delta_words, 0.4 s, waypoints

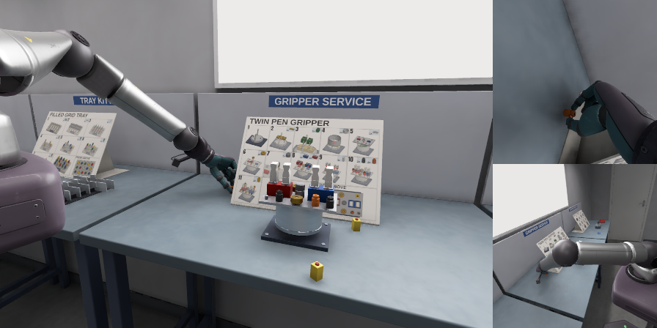R -51 289 869, 52 83 -21, 37 0 93, 7, tips 15 31 124, 15 63 125, 7 43 74, -10 40 66, -21 39 59. Base. Camera 311, 0 23 97, 100 -1 0

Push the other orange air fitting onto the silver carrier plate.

R down 3 away 1 tipaway 0 close 7t500505499i500494499m500500500r500500500l500500500 B500500500
